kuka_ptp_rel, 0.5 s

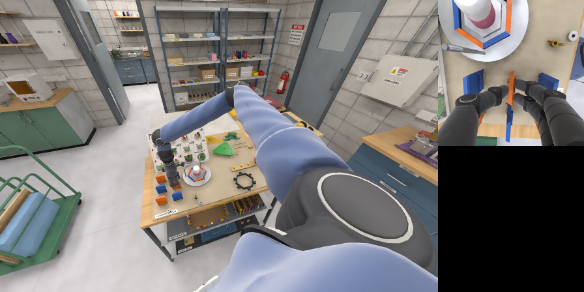R joints 88 37 -116 98 -63 -5 -6, 742 -227 951, 0 0 -100, -92 40 0, 8, tips 0 -15 177, 15 15 178, -15 15 178. Torso joints 930. Base. Camera 122 -63 1754, 57 -50 -65, -66 -75 0

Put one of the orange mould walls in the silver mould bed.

PTP_REL {A1 0.84, A2 0.38, A3 0.47, A4 0.87, A5 -0.94, A6 0.41, A7 0.47}
GRIP(0.0)
SET_thumb({thumb_x 0.0, thumb_y 9.9, thumb_z -4.6})
SET_index({index_x 0.0, index_y -8.0, index_z -3.1})
SET_middle({middle_x 0.0, middle_y -7.5, middle_z -4.0})
